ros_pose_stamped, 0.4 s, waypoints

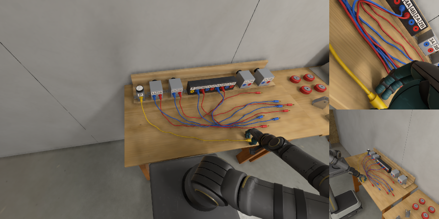R 238 -326 863, 1 -12 -99, 99 -14 3, 22, tips 12 22 104, 20 57 105, 6 57 105. Base. Head -9 55. Camera 9 147 1554, 57 -9 -82, -15 -99 0
pose: {position: {x: 0.2376, y: -0.3258, z: 0.8626}, orientation: {x: 0.756, y: 0.652, z: -0.037, w: 0.049}}
gripper: {position: 0.0224}
thumb: {thumb_x: 0.0122, thumb_y: 0.0217, thumb_z: 0.1041}
index: {index_x: 0.0202, index_y: 0.0565, index_z: 0.1050}
middle: {middle_x: 0.0057, middle_y: 0.0569, middle_z: 0.1050}
base: {forward: 0.0000, left: 0.0000, turn_left: 0.000}
head: {pan: -0.151, tilt: 0.958}

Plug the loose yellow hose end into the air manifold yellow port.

pose: {position: {x: 0.2374, y: -0.3256, z: 0.8607}, orientation: {x: 0.753, y: 0.656, z: -0.036, w: 0.048}}
gripper: {position: 0.0000}
thumb: {thumb_x: 0.0142, thumb_y: 0.0382, thumb_z: 0.1001}
index: {index_x: 0.0190, index_y: 0.0495, index_z: 0.1031}
middle: {middle_x: 0.0047, middle_y: 0.0493, middle_z: 0.1028}
base: {forward: 0.0001, left: 0.0001, turn_left: 0.000}
head: {pan: -0.150, tilt: 0.958}
